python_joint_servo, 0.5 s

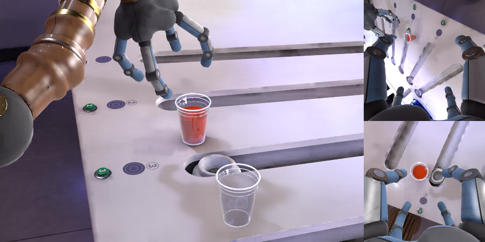R joints 28 71 -69 98 56 -95 172, 797 -40 208, 37 12 -92, -34 -91 -25, 124, tips 0 -72 179, 72 0 179, 0 72 179, -72 0 179. L joints 59 67 -48 95 92 -101 11, 725 371 344, 26 -56 -79, -88 20 -43, 195, tips 0 110 179, 110 0 179, 0 -110 179, -110 0 179. Torso joints 404. Camera 586 -1106 719, 18 84 -51, 97 -22 -2
right.servo_j([0.480, 1.233, -1.208, 1.710, 0.976, -1.662, 3.002])
right.gripper.move(0.124)
right.move_thumb(0.000, -0.072, 0.179)
right.move_index(0.072, 0.000, 0.179)
right.move_middle(0.000, 0.072, 0.179)
right.move_ring(-0.072, 0.000, 0.179)
left.servo_j([1.032, 1.175, -0.833, 1.661, 1.603, -1.769, 0.187])
left.gripper.move(0.195)
left.move_thumb(0.000, 0.110, 0.179)
left.move_index(0.110, 0.000, 0.179)
left.move_middle(0.000, -0.110, 0.179)
left.move_ring(-0.110, 0.000, 0.179)
torso.move(0.404)

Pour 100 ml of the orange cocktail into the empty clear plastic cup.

right.servo_j([0.366, 1.156, -1.146, 1.565, 0.884, -1.683, 3.015])
right.gripper.move(0.125)
right.move_middle(0.000, 0.073, 0.179)
left.servo_j([1.033, 1.172, -0.834, 1.665, 1.602, -1.768, 0.188])
torso.move(0.406)
